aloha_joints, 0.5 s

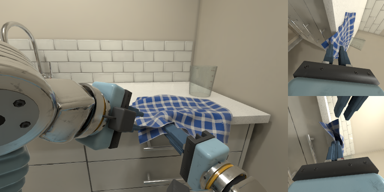R joints -31 38 71 100 -21 -6 80, 68 356 916, -33 94 8, 3 -8 100, 2. L joints 11 -66 23 89 -46 104 -68, -20 352 953, 49 71 -50, 28 41 87, 20. Torso joints 139. Camera -22 94 1089, 9 95 -29, 100 -9 0
[0.194, -1.151, 0.401, 1.554, -0.802, 1.816, -1.194, 0.22, -0.533, 0.669, 1.234, 1.749, -0.368, -0.108, 1.390, 0.02, 0.139]

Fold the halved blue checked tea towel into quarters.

[0.245, -1.169, 0.364, 1.482, -0.760, 1.827, -1.291, 0.22, -0.534, 0.668, 1.235, 1.745, -0.367, -0.103, 1.391, 0.00, 0.137]
